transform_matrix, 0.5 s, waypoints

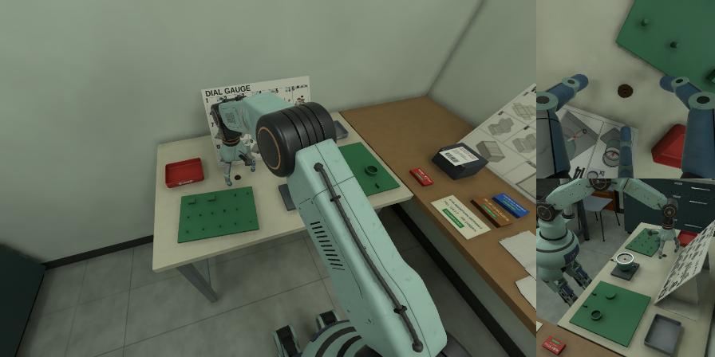R 608 143 40, 0 0 -100, 10 99 0, 103, tips 0 -63 147, 51 29 147, -50 29 147. Base. Head -17 50. Camera 47 187 649, 62 -19 -77, -29 -96 0
matrix: -0.995 0.100 0.001 0.608 0.100 0.995 0.003 0.143 0.000 0.003 -1.000 0.040; gripper: 0.103; thumb: 0.000 -0.063 0.147; index: 0.051 0.029 0.147; middle: -0.050 0.029 0.147
base: 0.000 0.000 0.000
head: -0.297 0.871

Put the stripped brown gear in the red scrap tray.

matrix: -0.995 0.100 0.000 0.608 0.100 0.995 0.003 0.143 0.000 0.003 -1.000 0.032; gripper: 0.066; thumb: 0.000 -0.047 0.147; index: 0.033 0.019 0.139; middle: -0.031 0.017 0.136
